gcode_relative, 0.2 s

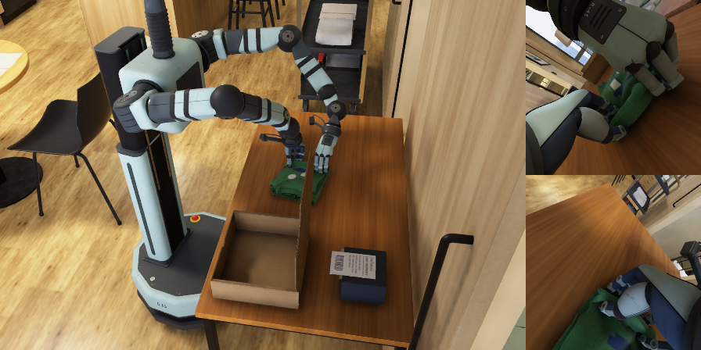R 445 74 817, -1 -18 -98, 1 98 -18, 13, tips 12 23 105, 18 47 107, 3 50 105, -11 49 103. L 547 77 818, 0 -18 -98, 0 98 -18, 14, tips 13 -24 105, 18 -50 106, 3 -51 106, -11 -48 103. Base. Camera 883 -1146 1869, -31 69 -65, 92 38 -4

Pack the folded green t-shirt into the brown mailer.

T1 G91 G1 X0.1 Y-1.8 Z-0.5 A0.0 B0.0 C0.0 S0.0
T1 M100 (thumb) -0.8 -3.5 0.0
T1 M100 (index) 0.2 -2.5 -0.7
T1 M100 (middle) 0.0 -2.3 -0.2
T1 M100 (ring) -0.1 -3.3 0.2
T2 G91 G1 X0.3 Y-2.4 Z0.5 A0.0 B0.0 C0.0 S0.3
T2 M100 (thumb) 0.1 -3.4 -0.7
T2 M100 (index) 0.1 3.2 -0.6
T2 M100 (middle) 0.0 3.4 -0.8
T2 M100 (ring) -0.1 3.2 -0.8
